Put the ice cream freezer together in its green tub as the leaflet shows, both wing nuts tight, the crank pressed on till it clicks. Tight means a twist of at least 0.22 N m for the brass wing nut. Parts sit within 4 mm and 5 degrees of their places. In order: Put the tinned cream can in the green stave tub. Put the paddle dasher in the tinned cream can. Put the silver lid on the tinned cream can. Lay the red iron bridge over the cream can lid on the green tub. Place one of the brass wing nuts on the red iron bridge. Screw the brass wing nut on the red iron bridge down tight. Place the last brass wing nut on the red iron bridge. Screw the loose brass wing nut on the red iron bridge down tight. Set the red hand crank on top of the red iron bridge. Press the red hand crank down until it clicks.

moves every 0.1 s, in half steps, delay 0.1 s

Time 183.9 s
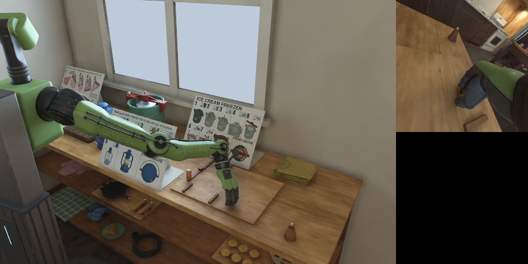C527 R530720528500600500531500405024t515526624i521564625m504566625r488566622e456650524

Rt501504500i500495500m500495500r500495500
Rt500504500i500493500m500494500r500495500
Rt500504500i500493499m500494500r500495500
Rt500504500i500493500m500494500r500495500
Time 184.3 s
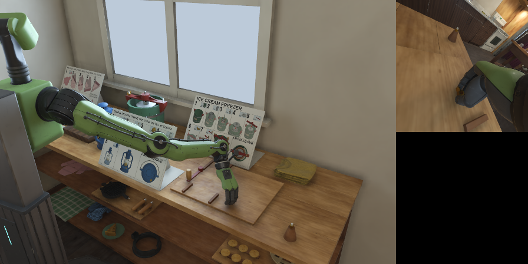C527 R530720528500600500531500405014t515530624i521559626m504559626r488560622e456650524

Rt500505500i500493499m500494499r500495500
Rt500504499i499497499m501498499r500493500
Rt501511496i499495497m501498498
Rt502517494i499492496m501496497
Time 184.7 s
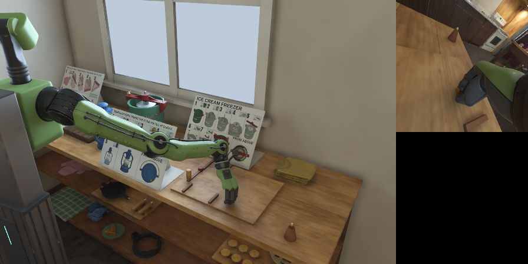C527 R530720528500600500531500405009t515531625i521555626m504556626r487553622e456650524

R498500500t502518494i499491496
R500476500500512500500m500493498
R500442500500526500500i499490496m500493497
R505420517504522503500
